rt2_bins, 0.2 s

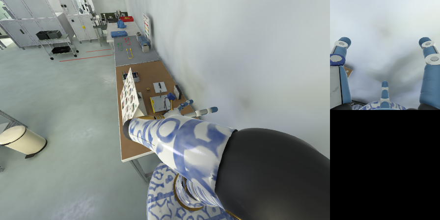R 250 -67 1215, 7 -99 -10, -100 -8 4, 142, tips 0 -82 147, 71 41 147, -71 41 147. Base. Camera 16 132 1560, 64 -16 -75, -24 -97 0

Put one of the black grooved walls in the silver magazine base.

0 141 126 123 137 115 129 24 128 138 128 120 123 128 136 123 128 128 128 128
